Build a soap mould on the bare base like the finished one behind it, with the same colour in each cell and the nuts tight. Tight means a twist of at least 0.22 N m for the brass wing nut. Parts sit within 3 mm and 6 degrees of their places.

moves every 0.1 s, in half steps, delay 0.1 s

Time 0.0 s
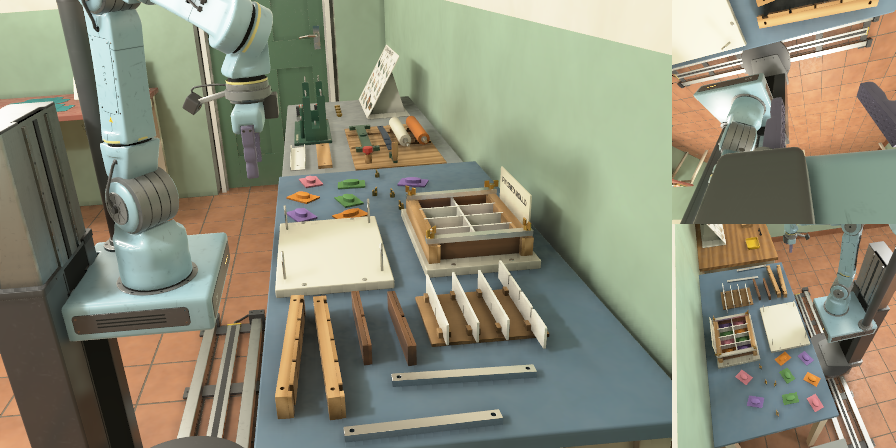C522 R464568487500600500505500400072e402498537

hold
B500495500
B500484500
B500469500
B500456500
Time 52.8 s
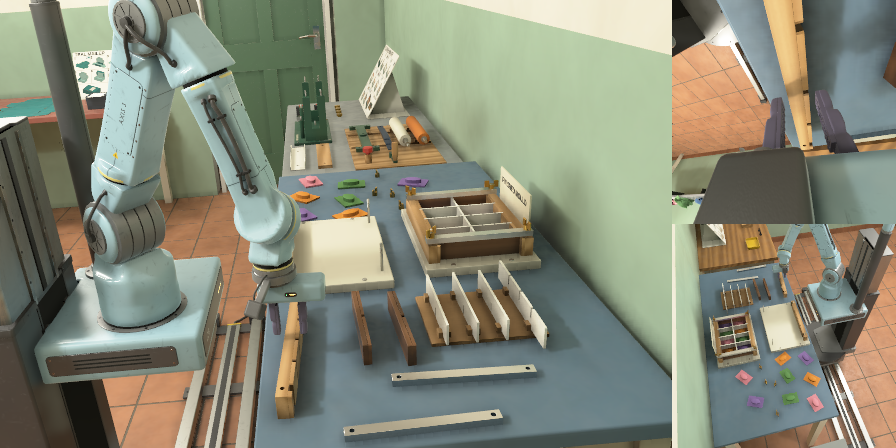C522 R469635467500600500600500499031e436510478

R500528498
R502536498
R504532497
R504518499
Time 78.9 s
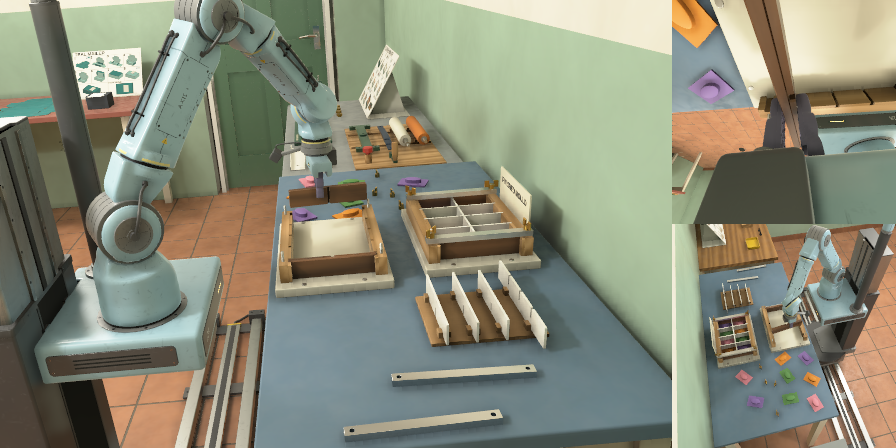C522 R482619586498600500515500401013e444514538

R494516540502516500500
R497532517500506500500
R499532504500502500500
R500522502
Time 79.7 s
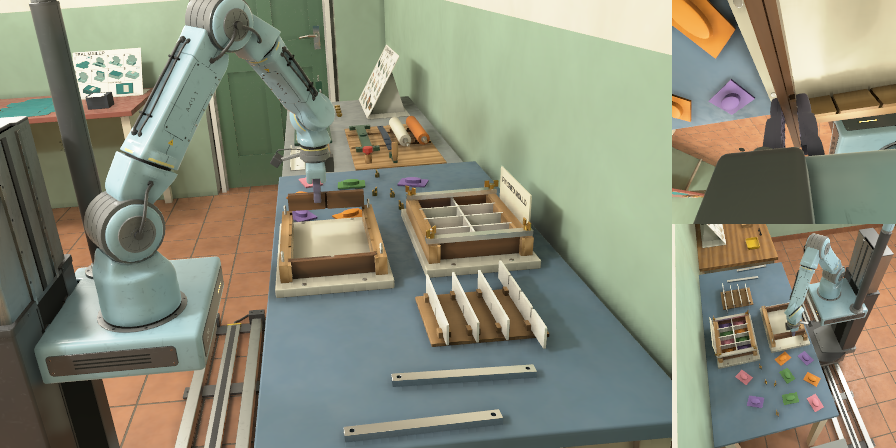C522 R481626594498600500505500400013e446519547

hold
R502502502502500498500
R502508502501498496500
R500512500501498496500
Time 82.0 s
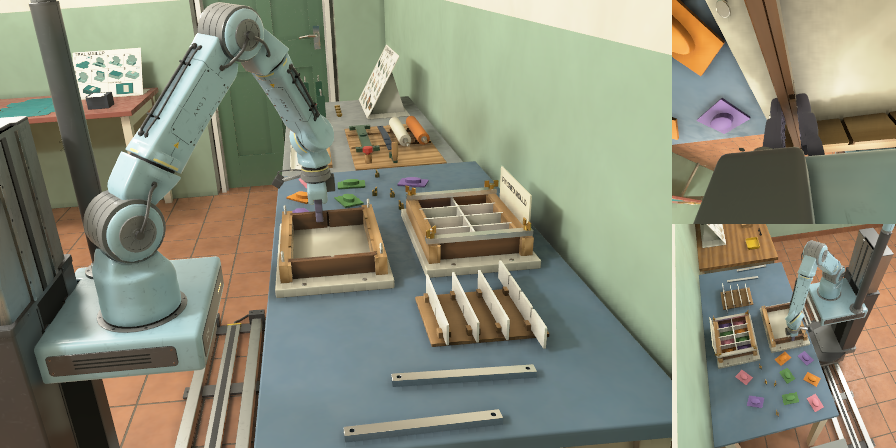C522 R481638594501600501506501400013e450524552

R502504500500500498500
hold
R500498502
R500494508
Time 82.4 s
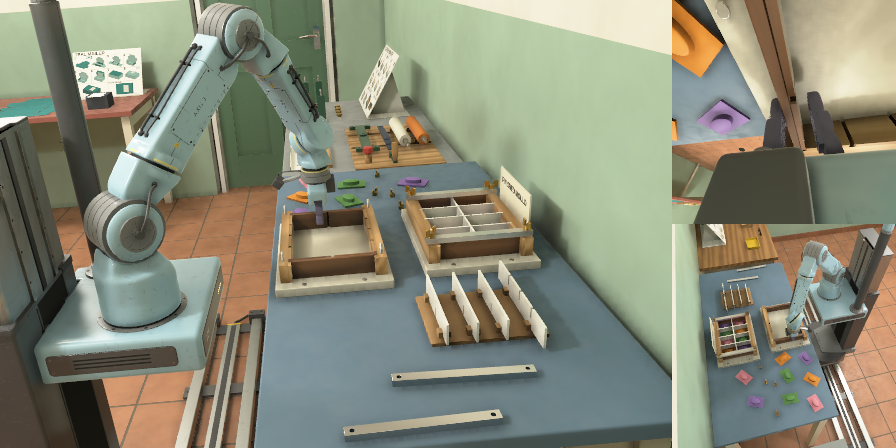C522 R482639594502600501506501400024e450524552

R500474508
R502444502
R517428484500508500500
R537428462500518502500
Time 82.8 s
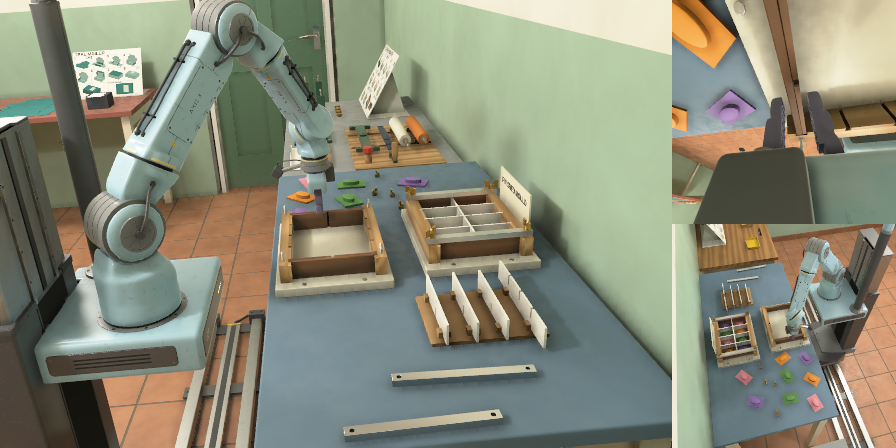C522 R482630595502600501505501400024e447522550

R556450444500526502491
R572476431500534500500
R577496426500536500500e530504466
R579500425500538500500e536508466
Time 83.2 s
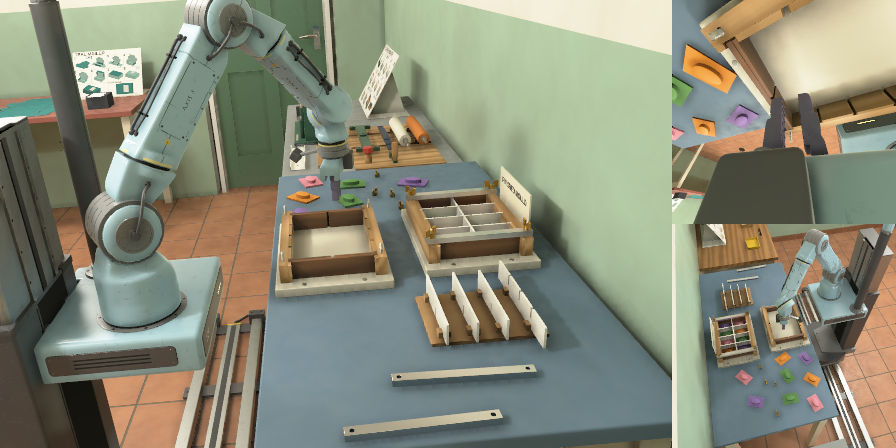C522 R495621582502600501483501401015e447517541

R575500428500536500500
R575500426500536500500
R575500424500536500500
R575498426500536500500
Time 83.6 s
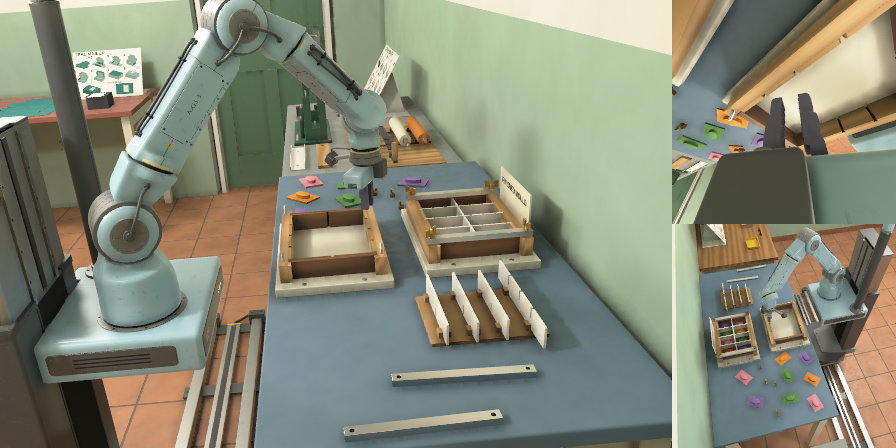C522 R512621565501600501456501410015e454519535

R575500426500536500500
R575502426500536500500
R575500428500536500500
R575498428500536500500
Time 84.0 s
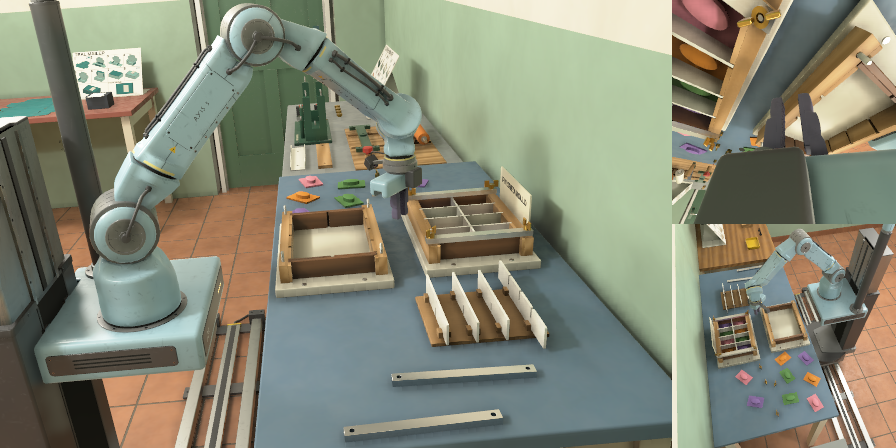C522 R529621548501600501433501426015e462524529

R575500426500536500500
R575502424500536500500
R577502424500536500500
R575502426500536500500
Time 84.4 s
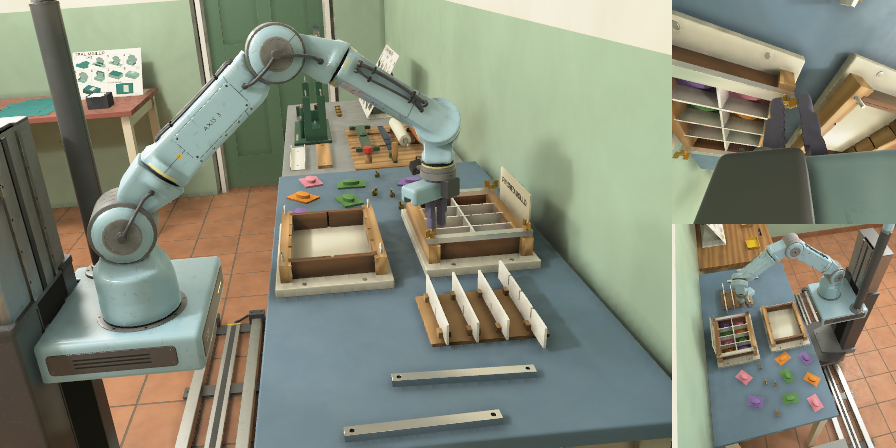C522 R546621532501600500415501447015e472531524

R575502426500536500500
R577502428500536500500
R573502428500534500500
R566502434500532500500
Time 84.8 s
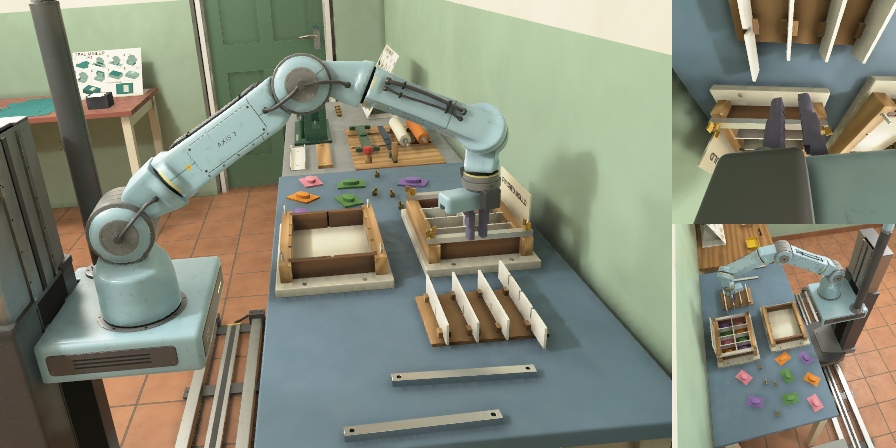C522 R564621514500600500403500476015e486548516

R558506444500528498500
R548526456500522498500
R533544469500516500500
R517550482
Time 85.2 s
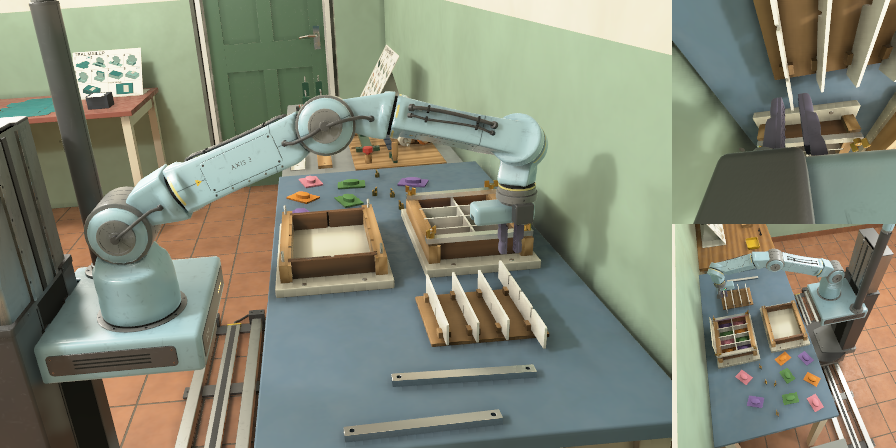C522 R574625504500600500400500492015e492561511

R507544495
R502528502
R500514500
hold
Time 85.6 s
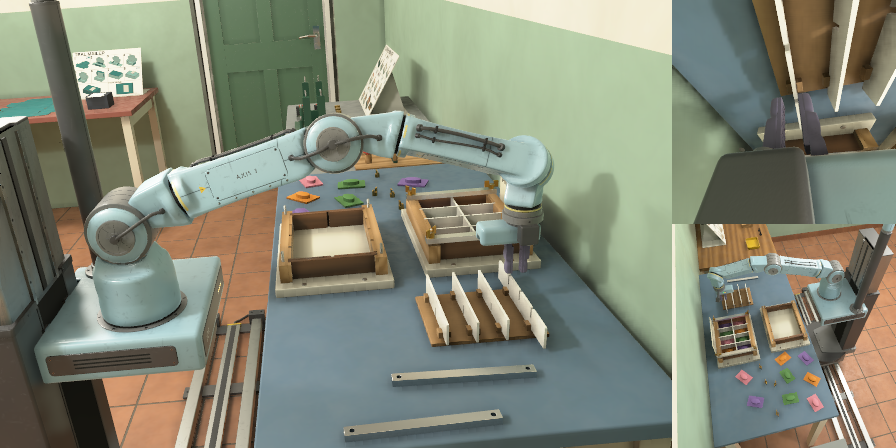C522 R576633503500600500400500494015e495569509

hold
R500500502
hold
hold
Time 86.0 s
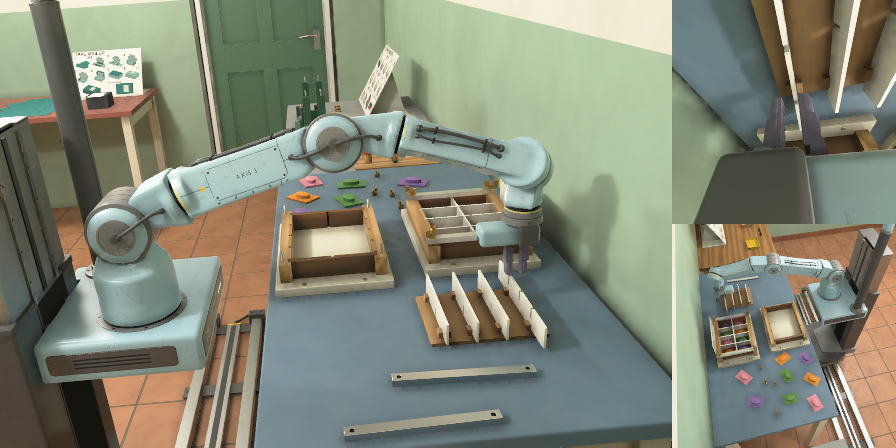C522 R575633503500600500400500494015e495568510

R496510501500502500500
R491522504
R491530504
R492532502
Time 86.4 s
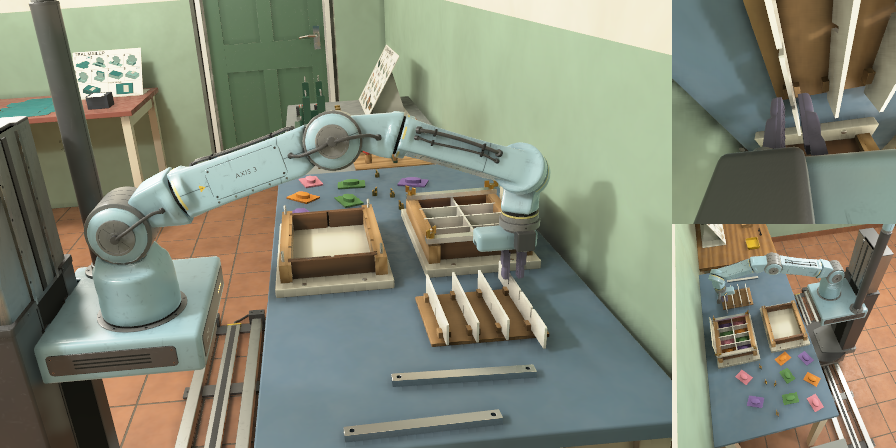C522 R574636503500600500400500495015e495568510

R494524499
R496510501
R498502500
hold
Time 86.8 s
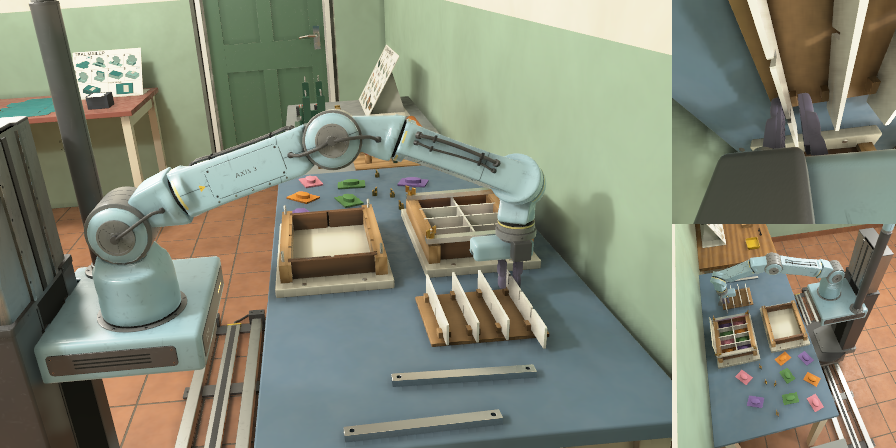C522 R573640503500600500400500495015e495567511

hold
R500500500500500500485
hold
hold
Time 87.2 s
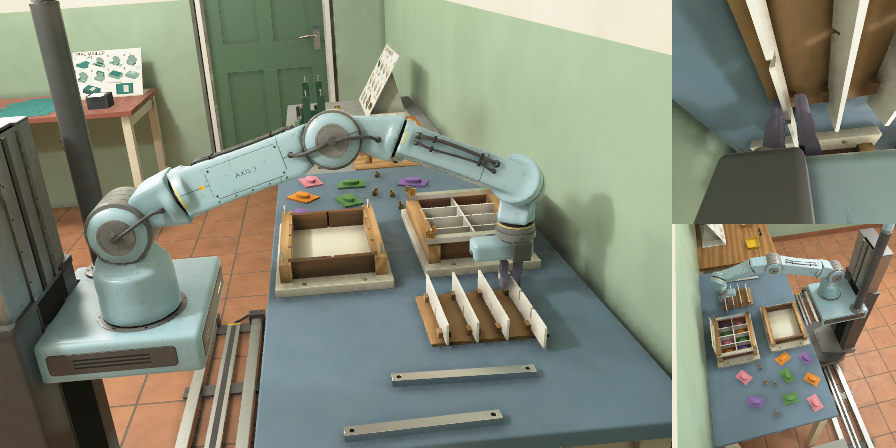C522 R573641503500600500400500495006e495567511

hold
hold
hold
R500498500
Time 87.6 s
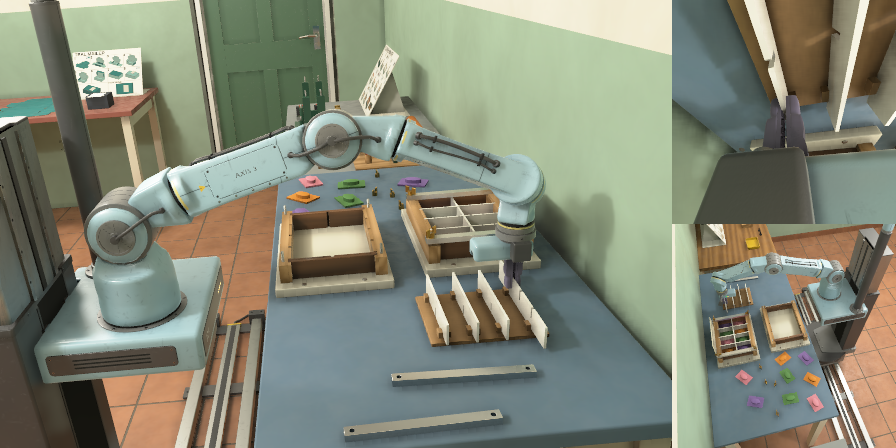C522 R573641503500600500400500495003e495567511

R500486500
R500474500
R500470500
R500474500
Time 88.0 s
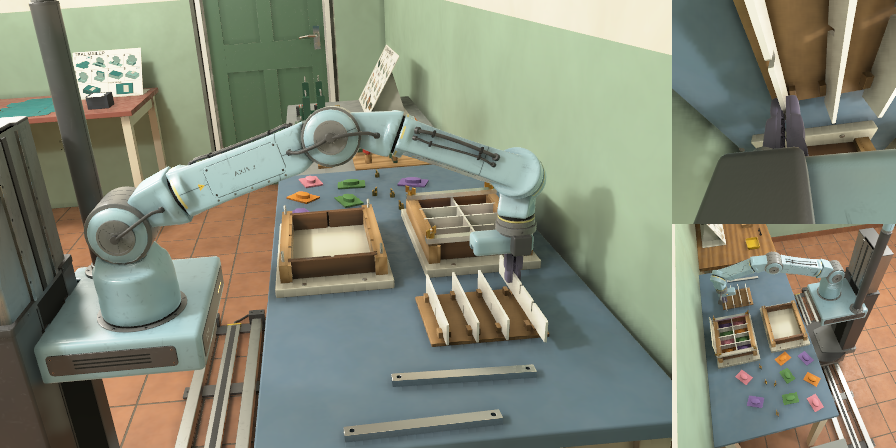C522 R573637503500600500400500495003e494566511

R500484500
hold
R500500500
hold
R498496500
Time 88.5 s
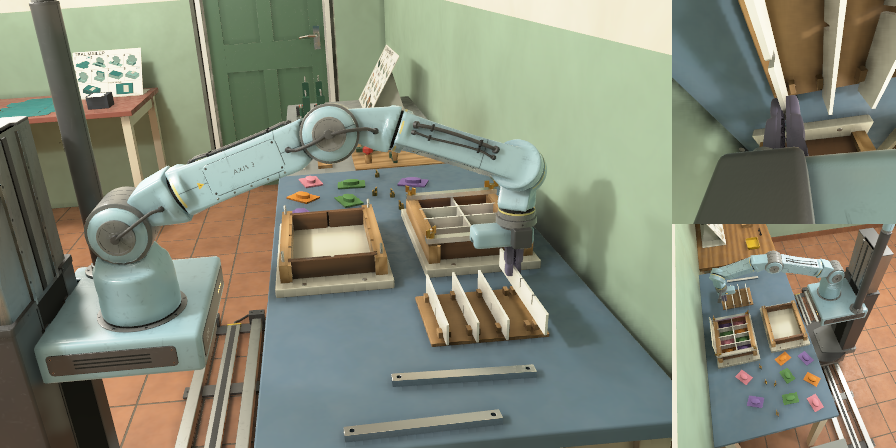C522 R573634503500600500400500495003e494564511

R491480508
R479460518
R460442534
R442434546
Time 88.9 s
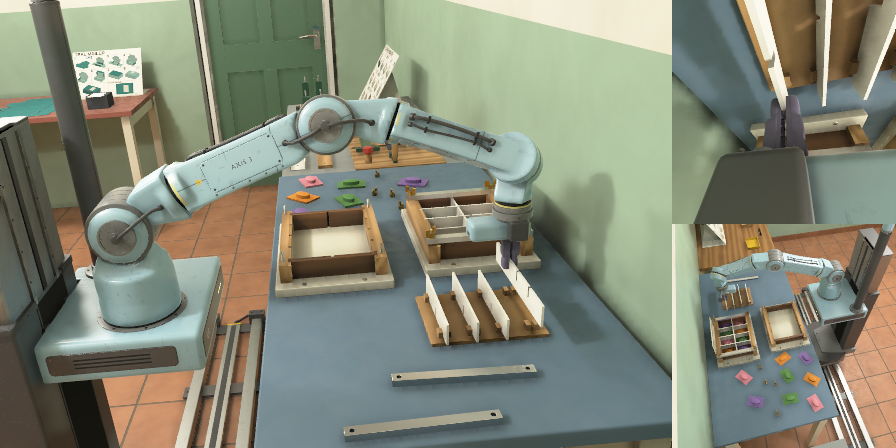C522 R571630505500600500400500495003e492559512

R430436557
R425448562
R423472564
R419492565
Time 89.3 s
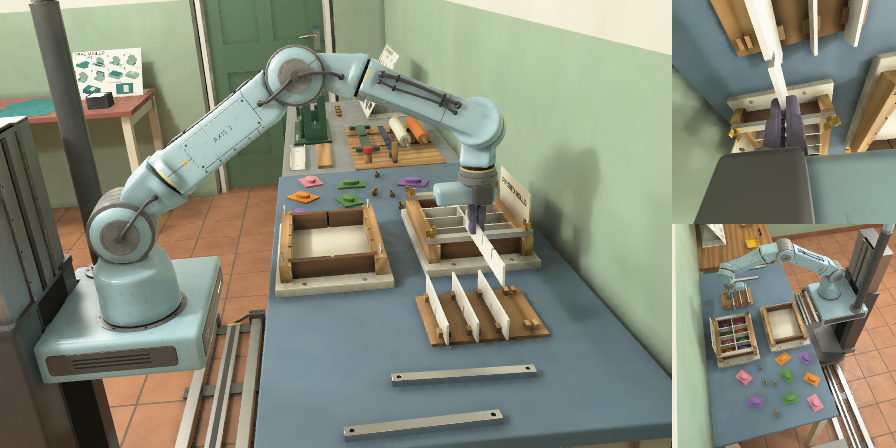C522 R556617517501600500400501495003e479539520

R418500567
R419500567
R421500567e447458523
R420500569
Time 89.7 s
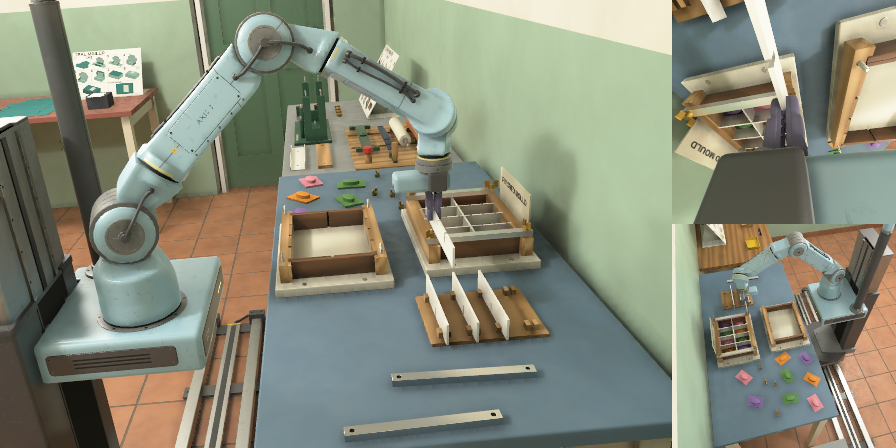C522 R539616532501600500400501495003e466527528

R419500567
R419500567
R418498567
R419498565
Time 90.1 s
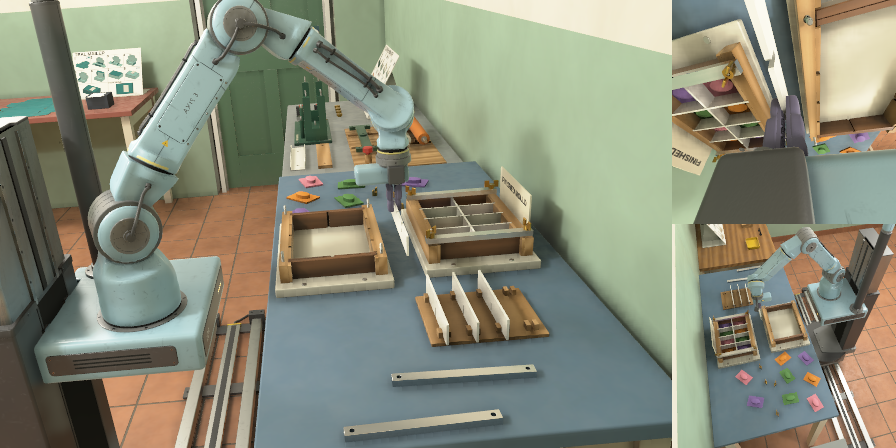C522 R518616549501600500400501495003e451517535

R419500567
R419500567
R419500565
R425502562
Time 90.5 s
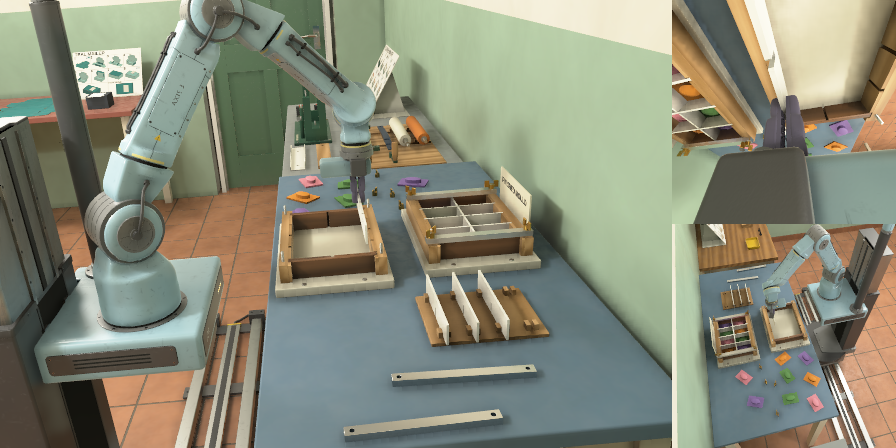C522 R503616562501600500400501495003e443514539

R441510550
R454520538
R473532520
R487542509
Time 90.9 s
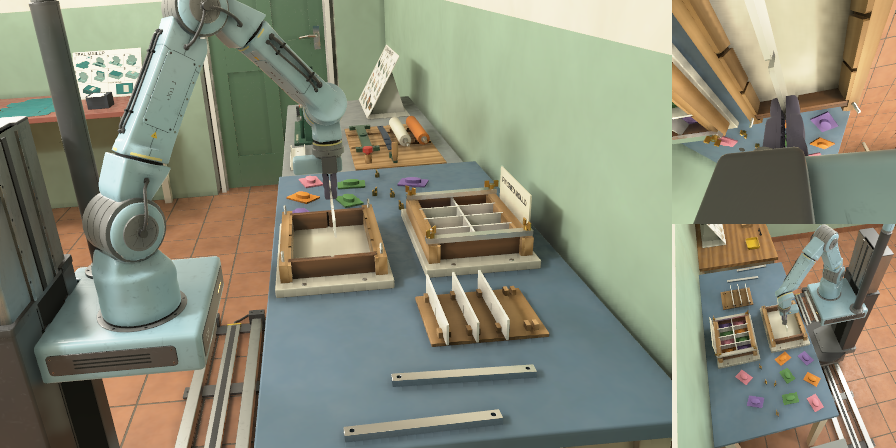C522 R488619574500600500400500495003e436513545

R496536503
R500522500
hold
R500502500
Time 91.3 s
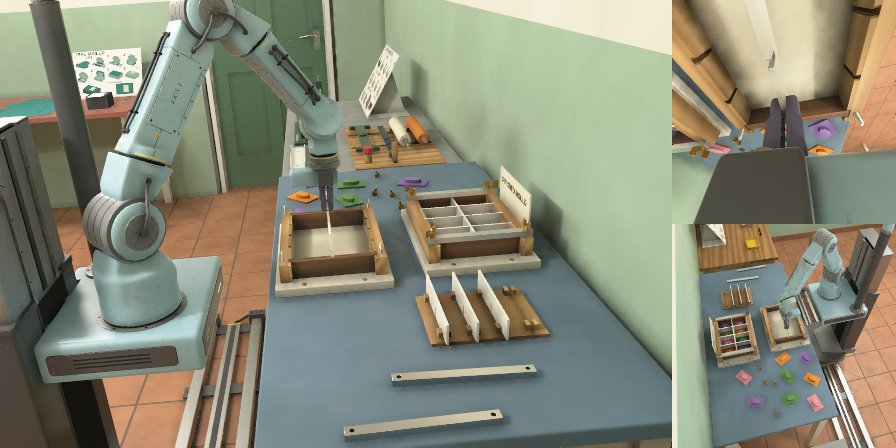C522 R488625574500600500400500495003e439515547

hold
hold
R500504500500498500500
R500508498
R500512498
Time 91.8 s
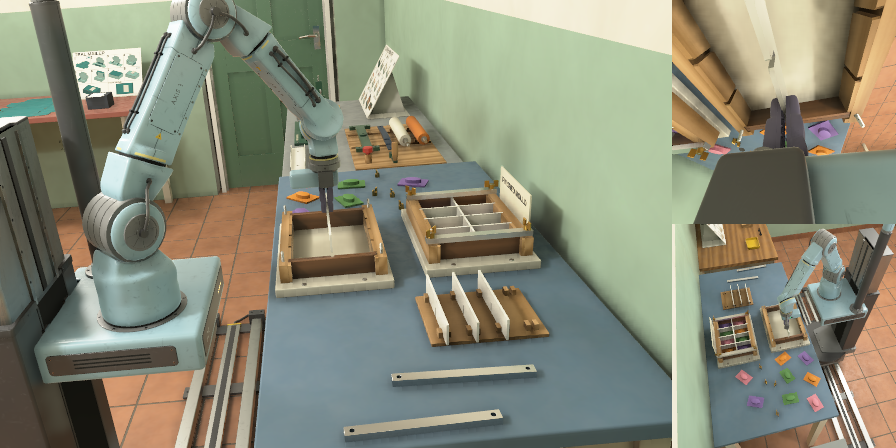C522 R488626574500600500400500494003e439515547

R500512500
R500510502
R500508500
R500504500
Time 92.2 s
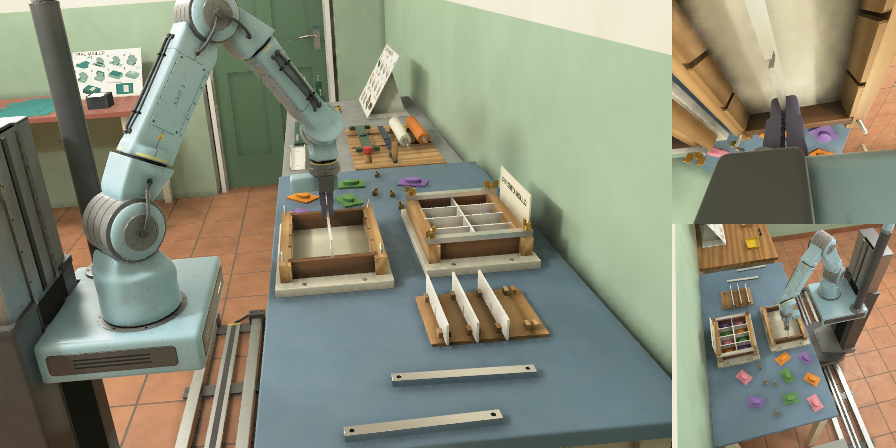C522 R488629574500600500400500494003e440516548

hold
hold
R500508500
R500516500
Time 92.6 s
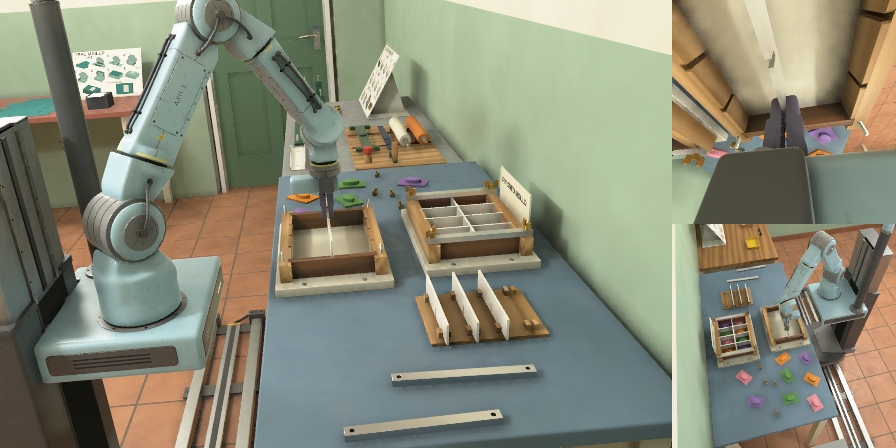C522 R488630574500600500400500494003e441517548

R500524500
R500530500
R500530500
R500524500
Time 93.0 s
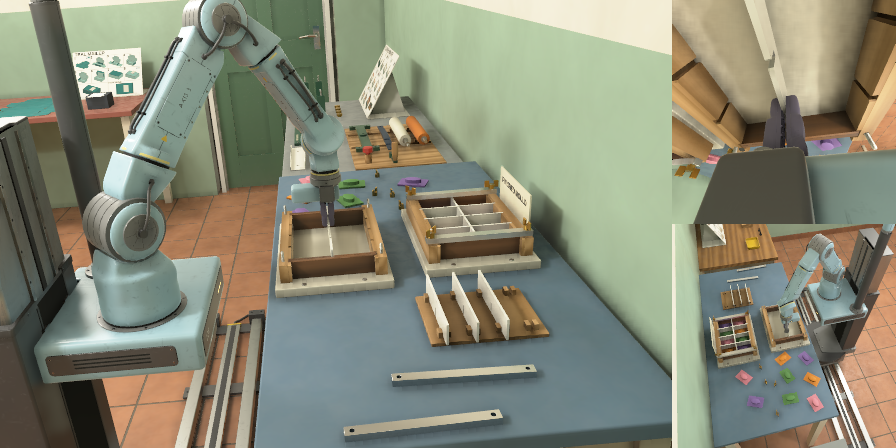C522 R488635574500600500400500494003e443519550

R498514500
R500506500
hold
hold
R500502500502500500514
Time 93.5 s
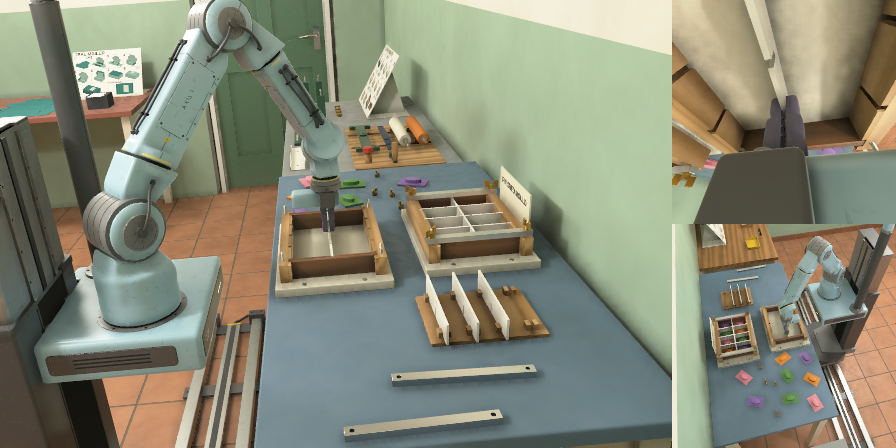C522 R487638574500600500400500494003e445521552

R500502500502500500508
hold
hold
R502498502
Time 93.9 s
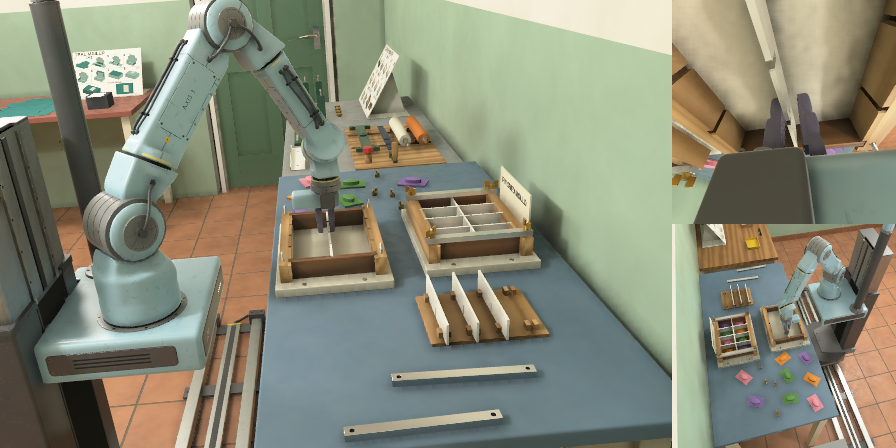C522 R488638574500600501400500494014e445521551

R506494501
R508476498
R507448495
R514436477
